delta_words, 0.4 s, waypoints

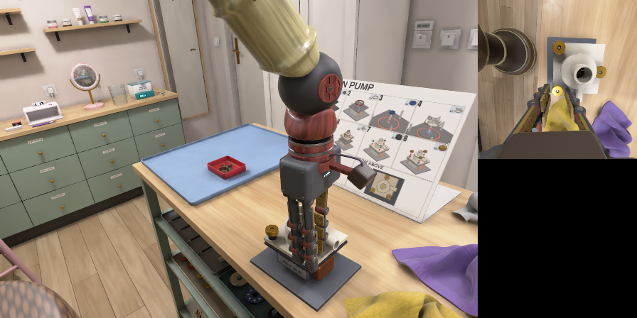R 86 367 410, 1 100 0, 71 -1 71, 32. Camera 466, -4 42 91, 99 11 0

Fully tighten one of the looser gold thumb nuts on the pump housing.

R down 1 cw 11 close 22
